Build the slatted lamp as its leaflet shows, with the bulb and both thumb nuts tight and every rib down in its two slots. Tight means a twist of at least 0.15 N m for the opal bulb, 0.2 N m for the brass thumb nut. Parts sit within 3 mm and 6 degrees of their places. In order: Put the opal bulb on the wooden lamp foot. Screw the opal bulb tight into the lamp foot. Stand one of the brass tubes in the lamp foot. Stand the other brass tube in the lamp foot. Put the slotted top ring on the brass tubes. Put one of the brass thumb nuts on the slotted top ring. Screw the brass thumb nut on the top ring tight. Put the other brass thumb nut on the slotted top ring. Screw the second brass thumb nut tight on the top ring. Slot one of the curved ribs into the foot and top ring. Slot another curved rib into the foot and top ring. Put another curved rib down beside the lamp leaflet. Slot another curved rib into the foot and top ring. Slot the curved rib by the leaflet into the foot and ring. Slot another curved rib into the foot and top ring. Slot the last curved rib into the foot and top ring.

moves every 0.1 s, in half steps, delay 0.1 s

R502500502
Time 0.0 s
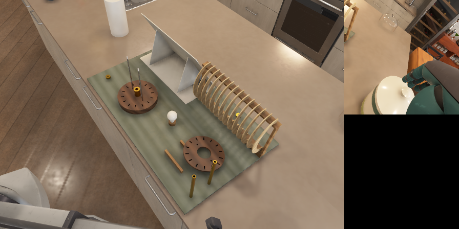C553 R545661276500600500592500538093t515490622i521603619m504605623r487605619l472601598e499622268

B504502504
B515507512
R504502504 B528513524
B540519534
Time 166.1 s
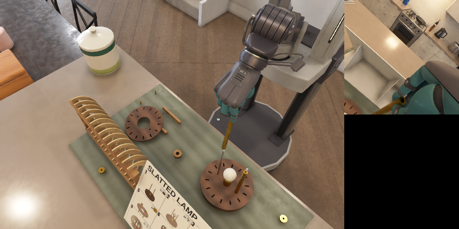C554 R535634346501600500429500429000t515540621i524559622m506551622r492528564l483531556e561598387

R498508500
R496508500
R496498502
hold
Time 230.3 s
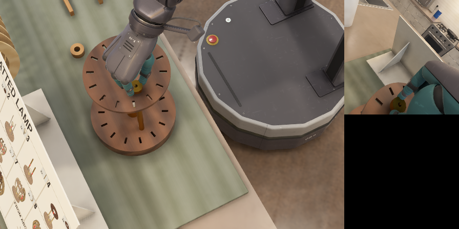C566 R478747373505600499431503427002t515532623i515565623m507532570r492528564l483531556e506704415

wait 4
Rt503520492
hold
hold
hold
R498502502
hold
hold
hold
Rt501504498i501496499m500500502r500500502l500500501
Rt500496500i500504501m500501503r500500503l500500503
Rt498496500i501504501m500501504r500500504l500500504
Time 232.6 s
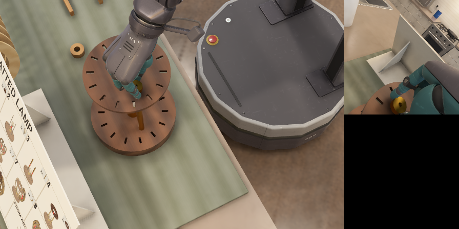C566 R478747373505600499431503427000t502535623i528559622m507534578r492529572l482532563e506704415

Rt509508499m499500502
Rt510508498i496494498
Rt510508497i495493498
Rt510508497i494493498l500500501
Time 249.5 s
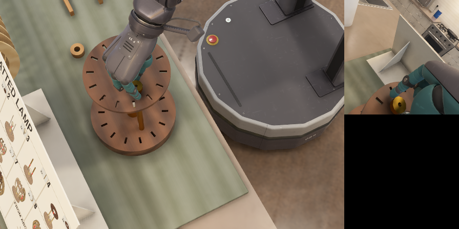C566 R478748373505600499431503427000t502536622i528559622m506536580r492531575l482532565e506705415

Rt511509499i494491498
hold
Rt511509498i494491498
Rt512510496i494491497
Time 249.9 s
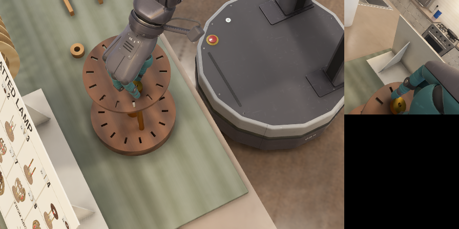C566 R478747373505600499431503427000t503535623i526560622m506536580r492531575l482532565e506704415

Rt513511496i494491497
Rt514512495i494490497
Ri495489497
Rt512514495i496488497
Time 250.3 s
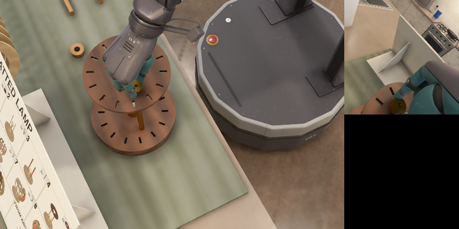C566 R478747373504600499431503427003t510531623i519564623m506535580r492531575l482532565e506704415

R498502502
Rt504500499i498503500
Rt503497499i499506500
Rt501497499
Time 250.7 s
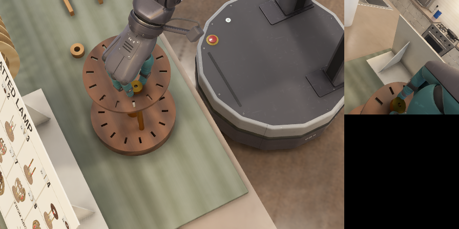C566 R478748373504600499431503427007t515529623i515567623m506535580r492531575l482532565e506705415

Rt495498500i505502501
Rt488502500i511498501
Rt484506500i514494500
Rt488508500i511492499
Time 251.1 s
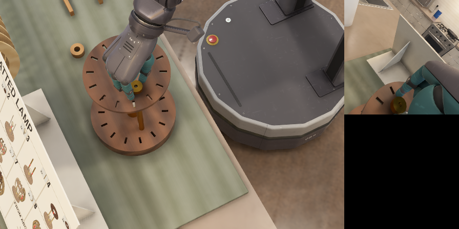C566 R478748373505600499431503427007t505529622i526567623m506535580r492531575l482532565e506705415

Rt496509500i504491499
Rt506512499i497489498
Rt510514498i493487497
Rt512510498i494491497m500499500
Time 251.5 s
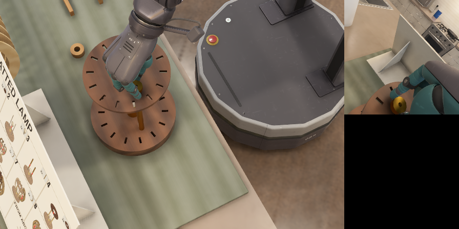C566 R478748373505600499431503427000t502535623i529558622m506536581r492531575l482532565e506705415

hold
Rt512510498i495492498
Rt512510497i494492498
Rt513511496i494491497
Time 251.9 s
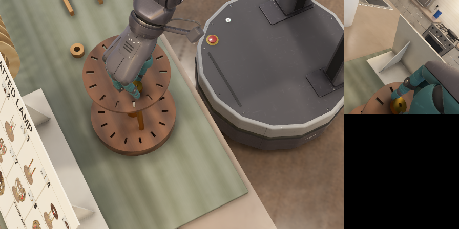C566 R478748372505600499431503427000t504534623i525560622m506535581r492531575l482532565e506705415

Rt513512495i494491497
Rt513513495i494489497
Rt512514495
hold
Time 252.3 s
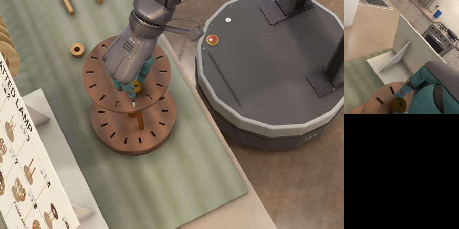C566 R478748373504600499431503427004t513531623i517565623m506535581r492531575l482532565e506705415

Rt504500499i498501500
Rt502497499i498504500
Rt502496499i499505500
Rt497497499i502503500
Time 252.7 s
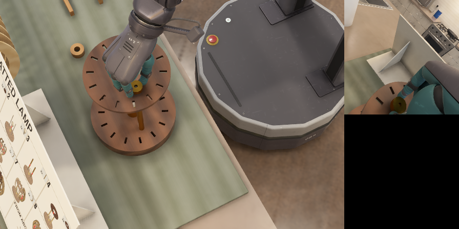C566 R478748373505600499431503427008t516528622i515568623m506535581r492531575l482532565e506705415

Rt491500500i509500501
Rt485505500i514496500
Rt485508500i513493499
Rt493509500i507492499
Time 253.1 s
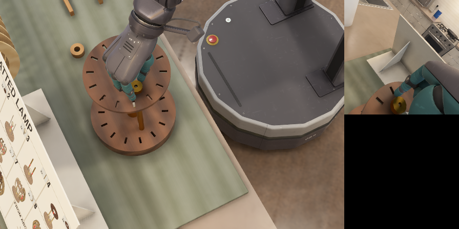C566 R478748373505600499431503427004t502531622i528565623m506535581r492531575l482532565e506705415

Rt502511499i499490498
Rt510513498i494487497
Rt511514497i493487496
Rt511509499i494491498
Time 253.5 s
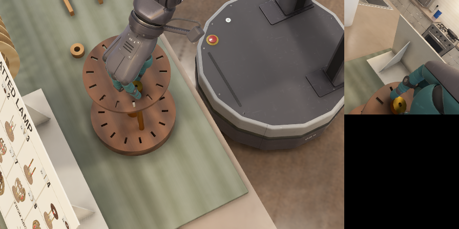C566 R478748373505600499431503427000t502536623i528559622m506536581r492531575l482532565e506705415

Rt511509498
Rt512510497i495491497
Rt512510496i494491497
Rt513511496i493490497
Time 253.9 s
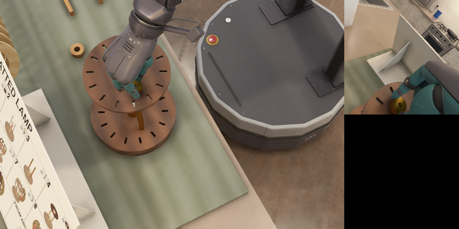C566 R478748373505600499431503427000t505533623i524562623m506535581r492531575l482532565e506705415

Rt513512496
Rt512513495i495488497
Rt511514495
hold
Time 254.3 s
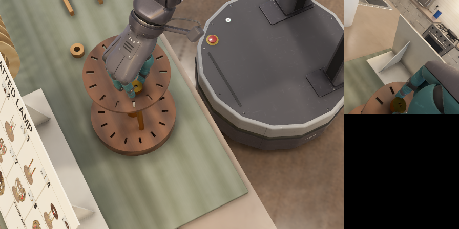C566 R478748373504600499431503427004t513531623i517565623m506535581r492531575l482532565e506705415

Rt504499499i498503500
Rt502496499i498505500
Rt499496499i499505500
Rt493498500i506502501
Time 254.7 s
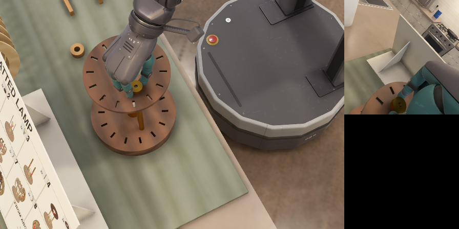C566 R478748373505600499431503427009t516528622i515569623m506535581r492531575l482532565e506705415

Rt486503500i512497500
Rt485507500i515493499
Rt489509500i510492499
Rt498510500i502492499
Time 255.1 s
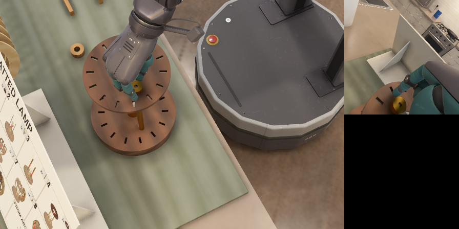C566 R478748373505600499431503427002t500532622i530563623m506535581r492531575l482532565e506705415

Rt507512499i495489498
Rt511515497i493487496
Rt512510498i495491497
Ri495492498
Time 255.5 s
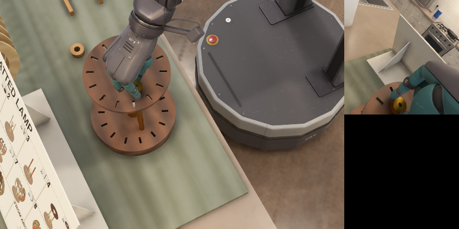C566 R478748373505600499431503427000t503535623i528559622m506536581r492531575l482532565e506705415

Rt512510498i495491498
Rt512510497i494491498
Rt512511496i494490497
Rt513512495i494490497
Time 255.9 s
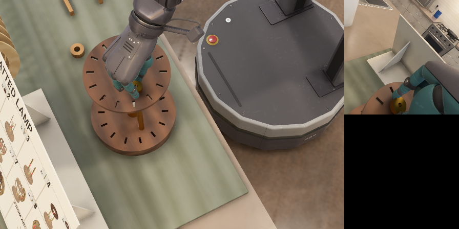C566 R478748373505600499431503427000t505533623i524562623m506535581r492531575l482532565e506705415

Rt513513495i494489497
Rt512514494
hold
Rt504500499i498501500
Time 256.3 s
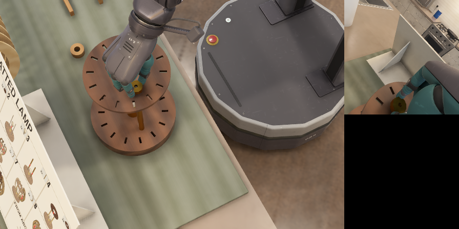C566 R478748373504600499431503427004t514531623i517565623m506535581r492531575l482532565e506705415

Rt502497499i498505500
Rt501496499
Rt496498500i503503501
Rt489501500i510499500
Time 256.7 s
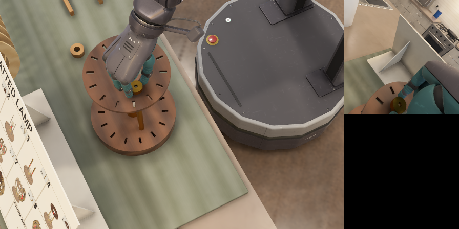C566 R478748373505600499431503427010t515527622i516569623m506535581r492531575l482532565e506705415

Rt484506500i514495500
Rt486508500i513493499
Rt495509500i506492499
Rt504511499i498489498
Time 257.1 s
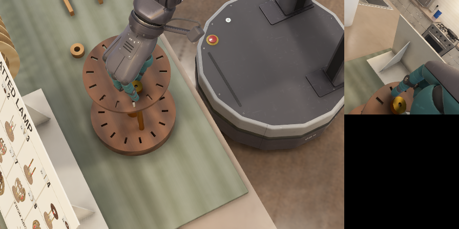C566 R478748373505600499431503427000t499533623i531563623m506535581r492531575l482532565e506705415

Rt510514498i493487497
Rt512510499
hold
Rt512510498i495492498
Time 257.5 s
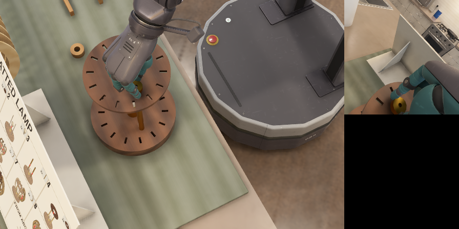C566 R478748373505600499431503427000t503535623i528558622m506536581r492531575l482532565e506705415

Rt512510497i494492498
Rt513511496i493492497
Rt513511495i493491497
Rt513512495i494489497
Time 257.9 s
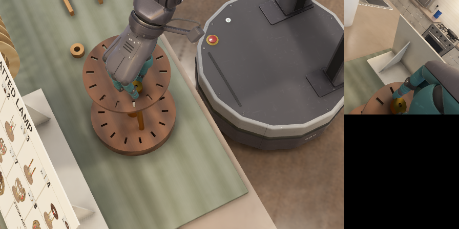C566 R478748373505600499431503427002t508532623i521564623m506535581r492531575l482532565e506705415

Rt512513495i496487497
Ri498487497
Rt504500499i497501500
Rt503498499i498503500
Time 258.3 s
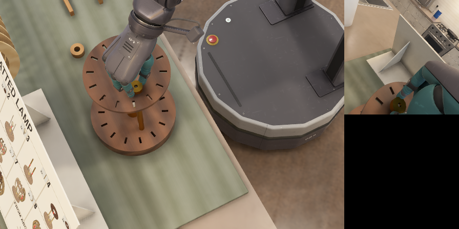C566 R478748373504600499431503427005t515530623i516565623m506535581r492531575l482532565e506705415

Rt502496499i499505500
Rt498497500i501503501
Rt491499500i507501501
Rt486504500i513497500
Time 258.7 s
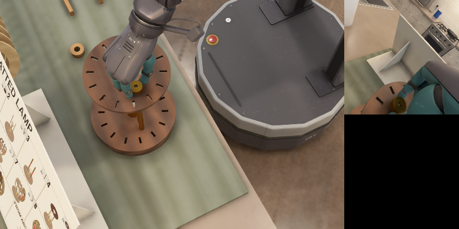C566 R478748373505600499431503427010t511527622i519569623m506535581r492531575l482532565e506705415

Rt485508500i514493499
Rt491509500i509492499
Rt500510499i501491498
Rt508513498i494488497
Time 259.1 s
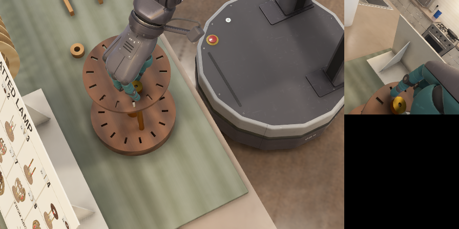C566 R478748373505600499431503427000t500534623i531561622m506535581r492531575l482532565e506705415

Rt511514497i493487496
Rt511510499i494491498
Rt511509498
Rt512509498i495491498
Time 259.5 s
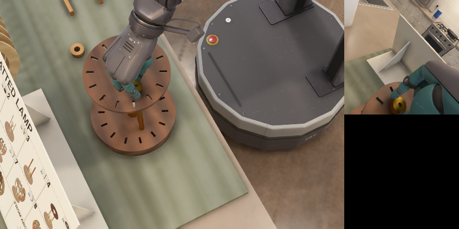C566 R478748373505600499431503427000t503535623i527560622m506535581r492531575l482532565e506705415

Rt512510496i494491497
Rt513511496i494491497
Rt514512495i494490497
Ri495489497
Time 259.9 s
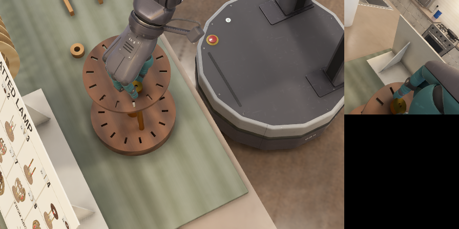C566 R478748372504600499431503427002t507532623i521563623m506535581r492531575l482532565e506705415

Rt512514495i496488497
hold
Rt504500499i498503500
Rt502497499i498506500
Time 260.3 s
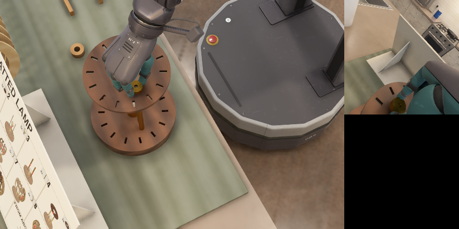C566 R478748373504600499431503427005t515530623i516565623m506535581r492531575l482532565e506705415

Rt500497499i499505500
Rt495498500i505502501
Rt488502500i511498501
Rt485506500i515494500
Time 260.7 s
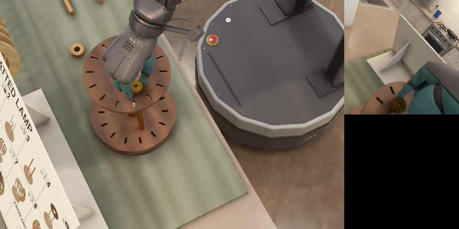C566 R478748373505600499431503427009t510527622i520569623m506535581r492531575l482532565e506705415

Rt488509500i511492499
Rt496509500i504491499
Rt505512499i496489498
Rt510514498i493487497
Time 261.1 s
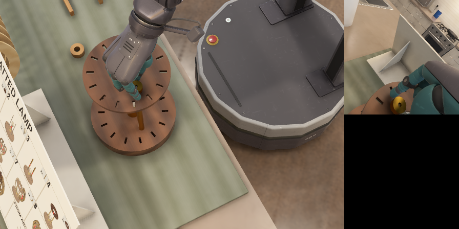C566 R478748373505600499431503427000t501535623i530559622m506536581r492531575l482532565e506705415

Rt512510498i494491497
hold
Rt512510498i495492498
Rt512510497i494492498
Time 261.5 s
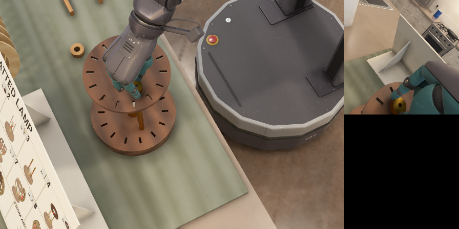C566 R478748372505600499431503427000t503534623i526559622m506535581r492531575l482532565e506705415

Rt513511496i494492497
Rt513512495i494491497
Rt513513495i495489497
Rt512514495i495489497
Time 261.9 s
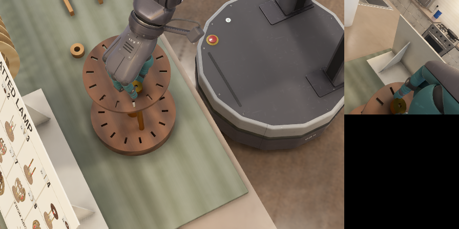C566 R478748372505600499431503427003t509531623i520563623m506535581r492531575l482532565e506705415

Rt511515495
Rt505501499i497502500
Rt503498499i498505500
Rt501497499i499505500
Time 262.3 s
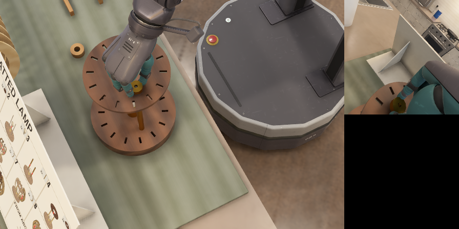C566 R478748373505600499431503427006t515529623i515567623m506535581r492531575l482532565e506705415

Rt497497499i502503500
Rt491500500i509500501
Rt485505500i514496500
Rt486508500i514493499
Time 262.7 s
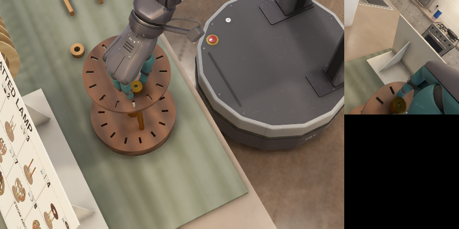C566 R478748373505600499431503427008t507528622i523568624m506535581r492531575l482532565e506705415

Rt492509500i507492499
Rt502511499i499490498
Rt509513498i493487497
Rt511514497i493487496
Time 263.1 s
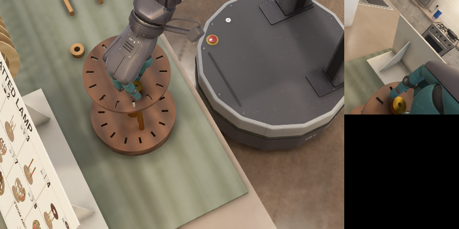C566 R478748373505600499431503427000t501536623i529559622m506536581r492531575l482532565e506705415

Rt511509499i495491498
Rt511509498i495491498
Rt512510497
Rt513510496i494491497
